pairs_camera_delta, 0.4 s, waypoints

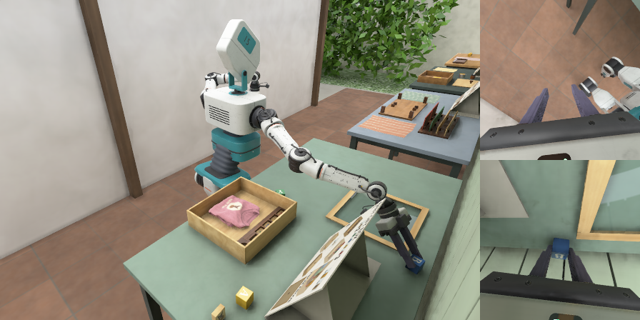R 590 340 945, 42 90 -13, 80 -31 52, 40. L 105 -323 1961, 2 88 48, 14 47 -87, 60. Base. Camera 801, -3 -88 -48

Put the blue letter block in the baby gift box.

R: position x=+0 y=+0 z=+0 rotation rx=-0.5 ry=+0.1 rz=-0.1 grip=-11 | L: position x=+1 y=+0 z=+0 rotation rx=-0.1 ry=+0.4 rz=+0.0 | base forward=+0 left=+0 turn_left=+0.0
